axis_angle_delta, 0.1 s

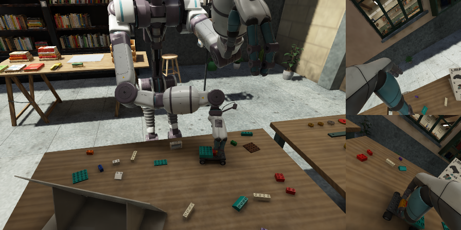R 631 150 59, 1 -2 -100, 94 -33 1, 12, tips 23 36 153, 24 81 154, 8 56 78. L 859 44 574, 0 0 -100, -100 0 0, 119, tips 21 14 152, 30 -130 154, 6 -130 154. Base. Camera 1313 -267 723, -83 23 -52, 27 96 -1

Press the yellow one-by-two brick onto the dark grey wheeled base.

right position: 0.3 -0.3 -0.2; rotation: -0.33 0.76 -0.56 0.1; gripper: 0.0; thumb: 0.3 2.7 -0.9; index: 0.4 -2.7 -1.0; middle: 0.0 -0.1 0.0
left position: 0.0 0.0 -0.1; thumb: 0.0 0.0 0.0
base: 0.0 0.0 0.0
